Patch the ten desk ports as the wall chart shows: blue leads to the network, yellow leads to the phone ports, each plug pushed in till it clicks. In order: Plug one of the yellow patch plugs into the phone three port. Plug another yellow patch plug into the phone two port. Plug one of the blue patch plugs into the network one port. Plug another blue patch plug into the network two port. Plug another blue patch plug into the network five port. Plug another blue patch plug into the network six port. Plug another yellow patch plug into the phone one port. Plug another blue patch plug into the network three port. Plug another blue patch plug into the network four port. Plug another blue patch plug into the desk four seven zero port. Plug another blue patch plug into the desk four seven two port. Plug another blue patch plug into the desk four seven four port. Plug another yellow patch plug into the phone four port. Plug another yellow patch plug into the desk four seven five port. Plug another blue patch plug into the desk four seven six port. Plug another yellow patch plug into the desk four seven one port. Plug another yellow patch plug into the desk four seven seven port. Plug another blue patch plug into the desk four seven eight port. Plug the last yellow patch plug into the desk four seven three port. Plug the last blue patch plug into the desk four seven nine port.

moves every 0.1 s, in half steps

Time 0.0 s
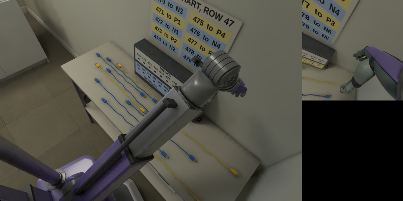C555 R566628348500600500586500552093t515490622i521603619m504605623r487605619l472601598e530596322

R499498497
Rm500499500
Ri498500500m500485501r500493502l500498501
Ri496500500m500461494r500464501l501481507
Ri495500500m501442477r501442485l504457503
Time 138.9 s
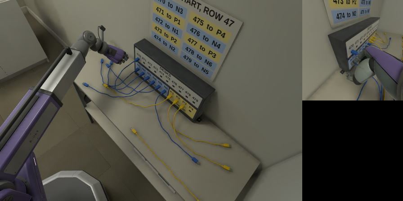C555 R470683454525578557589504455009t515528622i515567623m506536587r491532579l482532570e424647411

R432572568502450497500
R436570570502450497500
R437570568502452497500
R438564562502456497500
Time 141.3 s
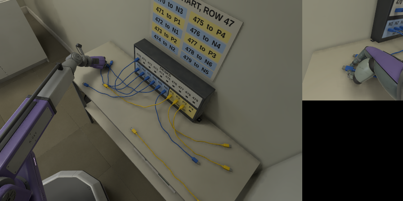C555 R431716477496577564600500507000t515533620i516559622m506535583r491531576l482531568e402677415

Rt502516494i503484495m500498496r500499496l502499496
Rt502520493i503480493m500499496r500499496l502500496
Rm500499496r500499496l501499496
Rt503520493m500499496r500499496l501499496
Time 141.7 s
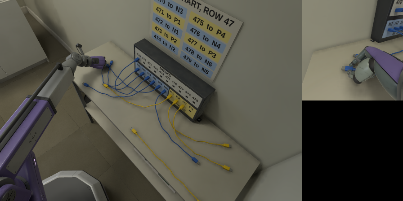C555 R431716477496577564600500507000t514534621i520558622m506533579r492530572l484530562e402677415

Rt504520492m500499496r500499496l500500497
Rt505520492m500499496r500499496
R502494497m501499496r500499496l500501499
R509474487502504501500t506521492m500500496r500500496l500501498
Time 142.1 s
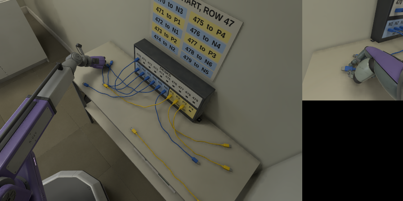C555 R431716477496577564600500507000t514534621i521558622m507532574r492528568l483530559e402676415

R519454469502508501500
R523456434500514500500
R526472401500522500500t506521491m500501498r500500497
R527478385500528500500
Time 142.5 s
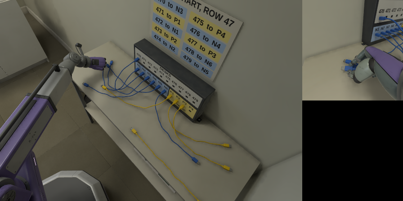C555 R436709465502576564600500497000t515534621i521558622m507532571r492529565l483531557e403670405

R526476383498528499500
R526474383498528499500t507521491i499480492
R526474383500530500500
R527468385500530500500
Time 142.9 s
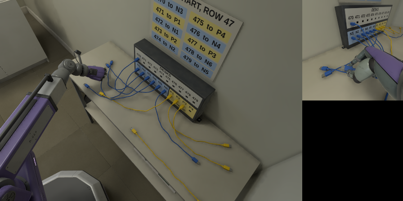C555 R442704440515576563597500477000t517534621i521558622m507533570r492528565l483531556e402666387

R528456391498528499500
R540440409498528499500
R554428428498528499500
R572420455500528500500
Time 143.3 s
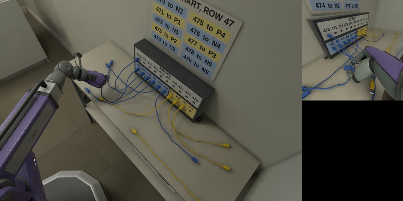C555 R450692421527576559591500458000t518534622i521558622m507533570r492528565l483531556e405656376

R586422476500528500500
R603438495498530499500
R612462506498530499500
R618484512501532498500t505522490
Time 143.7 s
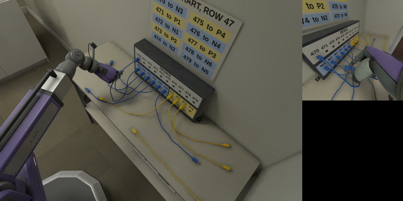C555 R471680419538577551581500441000t518534622i521558622m507533570r492528565l483531556e420646383

R616494511501532498500
R606492511499528497500
R593486512498522499500
R568494517500514500500
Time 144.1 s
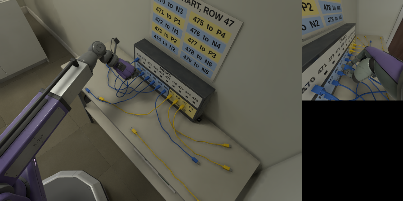C555 R494678421547577543567500426000t520534621i521559622m507533570r492528565l483531556e438644395

R541508518
R518510512
hold
R499498497501500498500
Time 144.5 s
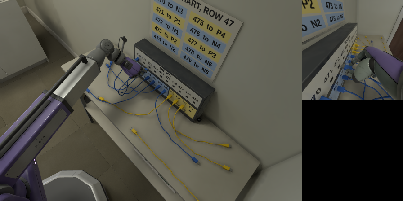C555 R499680424548577542565500424000t520535621i521559622m507533570r492528565l483531556e444645400

hold
hold
R502498504502496501500
R505500506505492503500
